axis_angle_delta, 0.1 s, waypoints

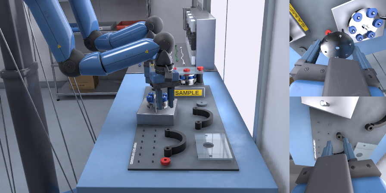R 496 -195 127, 0 0 -100, 94 34 0, 33. L 457 49 151, 0 1 -100, -59 -81 -1, 91. Base. Camera 508 -1213 560, -8 93 -37, 100 6 -5

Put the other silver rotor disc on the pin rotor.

right position: 0.3 -1.0 -7.0; rotation: -0.12 -0.07 0.99 3.5
left position: 0.6 -9.0 1.0; rotation: -0.65 -0.20 -0.74 0.4; gripper: 8.3
base: 0.0 0.0 0.0
